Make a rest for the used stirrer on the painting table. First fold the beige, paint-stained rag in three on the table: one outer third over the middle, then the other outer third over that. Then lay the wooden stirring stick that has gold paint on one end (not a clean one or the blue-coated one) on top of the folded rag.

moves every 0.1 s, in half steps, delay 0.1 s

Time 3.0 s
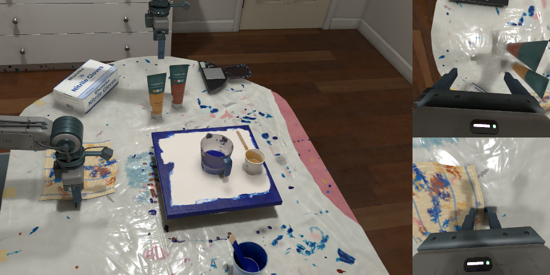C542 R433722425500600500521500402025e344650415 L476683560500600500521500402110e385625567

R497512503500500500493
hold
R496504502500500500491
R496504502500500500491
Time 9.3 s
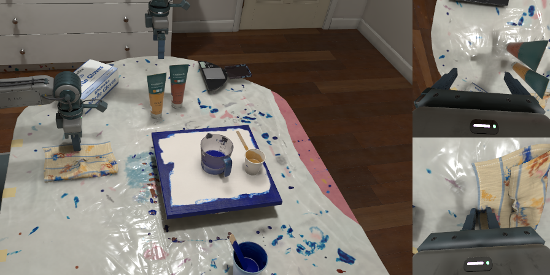C542 R421723475500600500521500402011e332666455 L476683560500600500521500402110e385625567

R499500498500500500494
R499500498500500500494
R499500498
R498500496
hold
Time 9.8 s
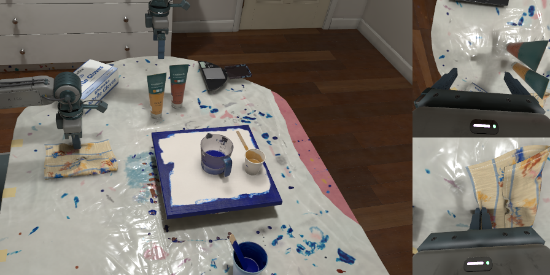C542 R421723475500600500521500402003e333666455 L476683560500600500521500402110e385625567

hold
hold
hold
R498492496517500504500
R500484494531500507500
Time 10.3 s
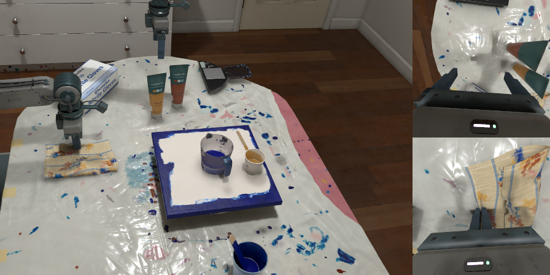C542 R421723474500600500521500402003e333666454 L476683560500600500521500402110e385625567

R500478489543500510500
R501474487548500510500
R501474482550500510500
R503476477550500510500
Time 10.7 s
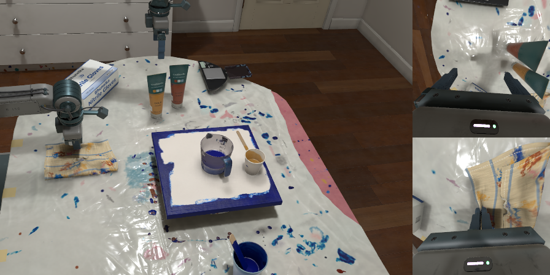C542 R421720472495597522521523405003e336662439 L476683560500600500521500402110e385625567

R505478472550500511500
R507478465550500511500
R508480453548500510500
R511482443545500509500
